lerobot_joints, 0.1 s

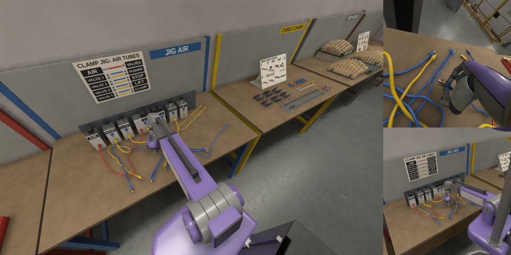R joints 11 80 132 18 -104 -133, 570 -61 40, 1 -15 -99, -56 82 -13, 0, tips 18 35 105, 19 57 103, 7 31 73, -8 28 67, -17 30 58. Torso joints 708. Base. Camera 16 118 838, 51 -45 -73, -66 -75 0
{"j1.pos": 11.0, "j2.pos": 80.0, "j3.pos": 132.3, "j4.pos": 18.4, "j5.pos": -103.7, "j6.pos": -132.7, "grip.pos": 0, "thumb_x.pos": 17.6, "thumb_y.pos": 35.4, "thumb_z.pos": 104.9, "index_x.pos": 19.2, "index_y.pos": 57.2, "index_z.pos": 103.0, "middle_x.pos": 7.0, "middle_y.pos": 31.5, "middle_z.pos": 73.4, "ring_x.pos": -7.8, "ring_y.pos": 28.1, "ring_z.pos": 66.6, "little_x.pos": -16.8, "little_y.pos": 30.5, "little_z.pos": 57.7, "t1.pos": 708.1, "forward.pos": 0.0, "left.pos": 0.0, "turn_left.pos": 0.0}

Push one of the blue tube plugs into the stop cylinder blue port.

{"j1.pos": 11.3, "j2.pos": 81.7, "j3.pos": 125.0, "j4.pos": 23.3, "j5.pos": -100.3, "j6.pos": -118.1, "grip.pos": 1, "thumb_x.pos": 19.8, "thumb_y.pos": 53.2, "thumb_z.pos": 92.9, "index_x.pos": 22.1, "index_y.pos": 42.5, "index_z.pos": 93.3, "middle_x.pos": 6.9, "middle_y.pos": 31.7, "middle_z.pos": 71.4, "ring_x.pos": -7.8, "ring_y.pos": 28.3, "ring_z.pos": 63.5, "little_x.pos": -16.5, "little_y.pos": 30.9, "little_z.pos": 57.9, "t1.pos": 708.1, "forward.pos": 0.0, "left.pos": 0.0, "turn_left.pos": 0.0}
